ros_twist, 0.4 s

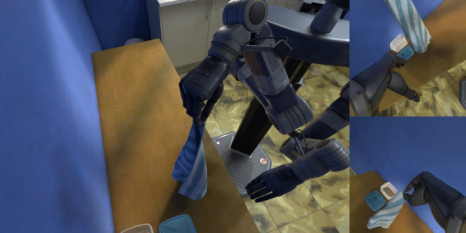R 479 -210 545, 30 6 -95, 89 -36 26, 0, tips 15 40 123, 18 54 124, 6 45 63, -10 43 56, -22 42 51. L 418 32 222, 0 0 -100, -67 74 0, 96, tips 15 12 123, 21 -106 124, 4 -106 125, -13 -107 122, -28 -104 102. Camera 721 -145 906, -51 -28 -81, -44 90 -3

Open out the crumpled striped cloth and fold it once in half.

right_twist: {linear: {x: 0.000, y: 0.000, z: 0.000}, angular: {x: 0.00, y: 0.00, z: 0.00}}
right_gripper: {position: 0.000}
right_thumb: {thumb_x: 0.000, thumb_y: 0.000, thumb_z: 0.000}
right_index: {index_x: 0.000, index_y: 0.000, index_z: 0.000}
right_middle: {middle_x: 0.000, middle_y: 0.000, middle_z: 0.000}
right_ring: {ring_x: 0.000, ring_y: 0.000, ring_z: 0.000}
right_little: {little_x: 0.000, little_y: 0.000, little_z: 0.000}
left_twist: {linear: {x: 0.000, y: 0.000, z: 0.000}, angular: {x: 0.00, y: 0.00, z: 0.00}}
left_gripper: {position: 0.096}
left_thumb: {thumb_x: 0.000, thumb_y: 0.000, thumb_z: 0.000}
left_index: {index_x: 0.000, index_y: 0.000, index_z: 0.000}
left_middle: {middle_x: 0.000, middle_y: 0.000, middle_z: 0.000}
left_ring: {ring_x: 0.000, ring_y: 0.000, ring_z: 0.000}
left_little: {little_x: 0.000, little_y: 0.000, little_z: 0.000}
